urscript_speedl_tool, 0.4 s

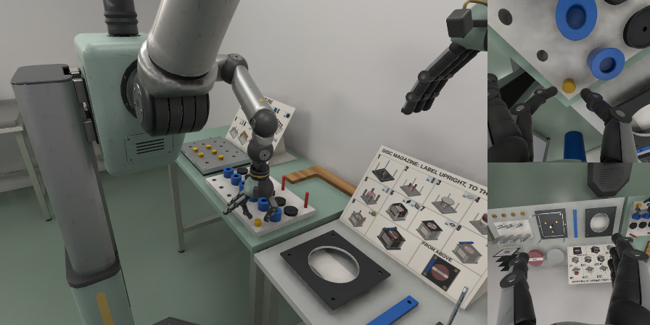R 313 123 399, 0 100 0, -50 0 87, 126, tips 0 -75 145, 23 74 147, 0 74 147, -23 74 147. L 50 585 786, 0 100 0, 97 0 -26, 36, tips 0 28 145, 23 -102 129, 0 -26 146, -23 -102 129. Base. Camera 622, 0 45 89, 100 -1 0

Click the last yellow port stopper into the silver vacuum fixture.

speedl(in_tool([0.000, 0.000, 0.000, 0.00, 0.00, 0.00]), a=5) # right
rq_move(0) # right
set_thumb([0.000, 0.000, 0.000]) # right
set_index([0.000, 0.000, 0.000]) # right
set_middle([0.000, 0.000, 0.000]) # right
set_ring([0.000, 0.000, 0.000]) # right
speedl(in_tool([0.002, -0.001, 0.035, 0.00, 0.00, 0.00]), a=5) # left
rq_move(195) # left
set_thumb([0.000, -0.010, -0.001]) # left
set_index([0.000, 0.000, 0.000]) # left
set_middle([0.000, 0.012, -0.002]) # left
set_ring([0.000, 0.000, 0.000]) # left
set_base([0.000, 0.000, 0.000])
